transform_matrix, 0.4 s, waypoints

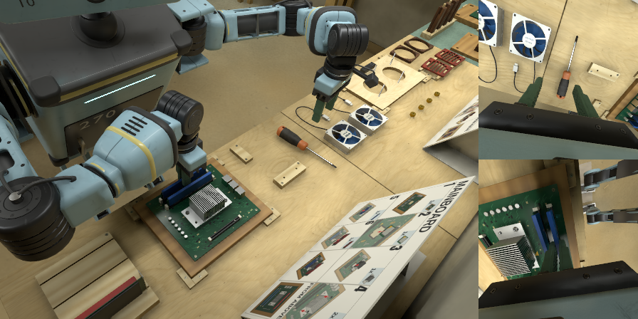R 344 34 61, 0 0 -100, -100 -2 0, 6. L 434 428 132, 0 0 -100, 14 -99 0, 59. Base. Camera 779 -249 721, -45 49 -75, 66 74 8
right matrix: 0.019 -1.000 -0.001 0.344 -1.000 -0.019 0.000 0.034 0.000 0.001 -1.000 0.061; gripper: 0.006
left matrix: 0.990 0.138 0.001 0.434 0.138 -0.990 0.000 0.428 0.001 0.000 -1.000 0.132; gripper: 0.059
base: 0.000 0.000 0.000

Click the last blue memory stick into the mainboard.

right matrix: 0.018 -1.000 -0.002 0.344 -1.000 -0.018 0.000 0.035 0.000 0.002 -1.000 0.051; gripper: 0.000
left matrix: 0.990 0.138 0.000 0.434 0.138 -0.990 0.000 0.428 0.000 0.000 -1.000 0.132
